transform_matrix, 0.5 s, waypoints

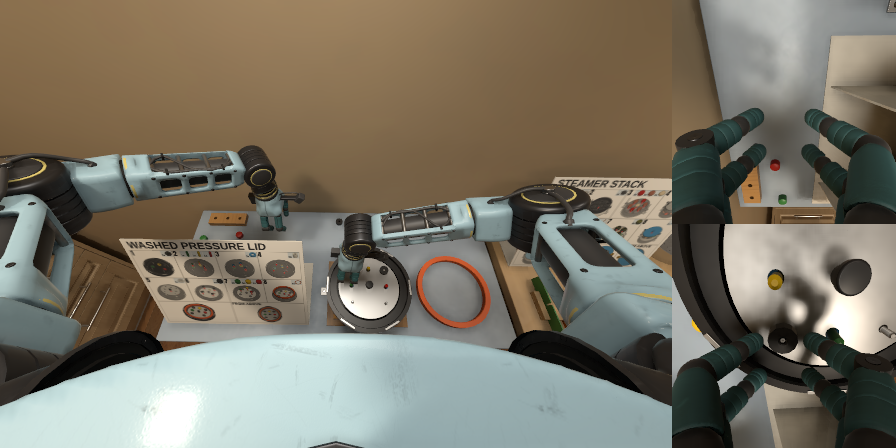R 334 -31 89, 0 9 -100, -100 7 1, 33, tips 18 -25 131, 19 24 131, -19 24 131, -19 -24 131. L 459 171 156, 0 0 -100, -100 3 0, 34, tips 18 25 131, 19 -25 131, -19 -25 131, -19 25 131. Base. Head 0 60. Camera 121 1 730, 49 0 -87, 0 -100 0
right matrix: -0.068 -0.998 -0.003 0.334 -0.994 0.068 0.086 -0.031 -0.086 0.009 -0.996 0.089; gripper: 0.033; thumb: 0.018 -0.025 0.131; index: 0.019 0.024 0.131; middle: -0.019 0.024 0.131; ring: -0.019 -0.024 0.131
left matrix: -0.030 -1.000 0.000 0.459 -1.000 0.030 0.003 0.171 -0.003 0.000 -1.000 0.156; gripper: 0.034; thumb: 0.018 0.025 0.131; index: 0.019 -0.025 0.131; middle: -0.019 -0.025 0.131; ring: -0.019 0.025 0.131
base: 0.000 0.000 0.000
head: -0.001 1.052

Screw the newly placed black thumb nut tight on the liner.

right matrix: -0.397 -0.917 0.037 0.341 -0.914 0.399 0.078 -0.033 -0.087 -0.003 -0.996 0.088; gripper: 0.008; thumb: 0.018 -0.016 0.131; index: 0.019 0.016 0.131; middle: -0.019 0.016 0.131; ring: -0.019 -0.017 0.131
left matrix: -0.030 -1.000 0.000 0.460 -1.000 0.030 0.004 0.171 -0.004 0.000 -1.000 0.156; thumb: 0.018 0.026 0.131; middle: -0.019 -0.024 0.131
